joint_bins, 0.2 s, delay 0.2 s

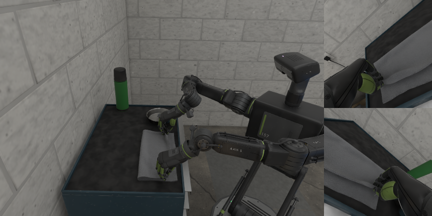R joints 134 84 -120 129 59 -96 84, 402 -423 33, 7 -7 -99, 71 -70 10, 0, tips 16 42 123, 22 56 126, 5 52 126, -13 47 122, -27 49 109. L joints 98 -18 -90 38 86 -51 15, 597 -233 35, 9 -10 -99, -71 69 -14, 0, tips 16 -35 124, 22 -49 125, 8 -49 126, -13 -47 122, -28 -49 109. Torso joints 348. Camera 1040 188 673, -61 -62 -49, -72 70 2

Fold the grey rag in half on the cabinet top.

128 128 128 128 128 128 128 75 127 119 130 128 134 128 128 133 128 128 132 128 129 130 128 128 128 128 128 128 128 128 70 128 136 129 127 121 128 127 123 128 128 125 127 128 126 128 128
